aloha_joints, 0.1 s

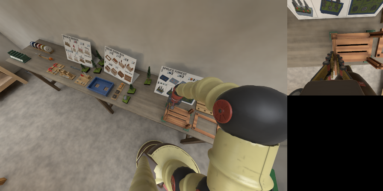R joints -33 5 37 106 0 33 17, 413 252 145, -1 -1 -100, 28 -96 0, 7. Torso joints 305. Base. Camera 26 236 928, 38 30 -88, 62 -78 0
[-0.581, 0.082, 0.641, 1.846, -0.003, 0.576, 0.299, 0.05, 0.305, 0.000, 0.000, 0.000]

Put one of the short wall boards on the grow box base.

[-0.578, 0.123, 0.675, 1.834, -0.002, 0.506, 0.296, 0.00, 0.305, 0.000, 0.000, 0.000]
